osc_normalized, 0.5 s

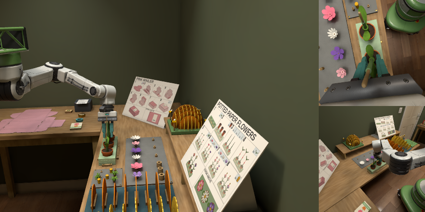R 619 -305 878, -32 -14 -94, -41 91 1, 26. Base. Camera -579 -1016 1445, 90 32 -29, 33 -94 -1

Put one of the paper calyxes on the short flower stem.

[-0.006, 0.001, 0.300, 0.005, -0.029, -0.014, 0.03, 0.000, 0.000, 0.000]
